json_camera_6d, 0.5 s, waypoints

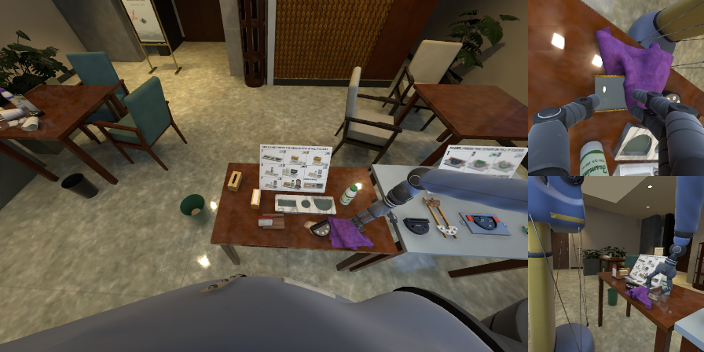R 524 246 946, -32 66 68, -89 5 -46, 51, tips 0 -37 177, 15 36 178, -15 35 178. Base. Camera 1743, -1 -60 -80
{"arm": {"position": [0.524, 0.246, 0.946], "rotation": [0.335, 0.746, -0.575, -0.888, 0.046, -0.458], "gripper": 0.051, "thumb": [0.000, -0.037, 0.177], "index": [0.015, 0.036, 0.178], "middle": [-0.015, 0.035, 0.178]}, "base": [0.000, 0.000, 0.000]}

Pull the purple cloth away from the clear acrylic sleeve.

{"arm": {"position": [0.482, 0.248, 0.935], "rotation": [0.291, 0.763, -0.577, -0.956, 0.217, -0.195], "gripper": 0.050, "thumb": [0.000, -0.037, 0.177], "index": [0.015, 0.035, 0.178], "middle": [-0.015, 0.036, 0.178]}, "base": [0.000, 0.000, 0.000]}
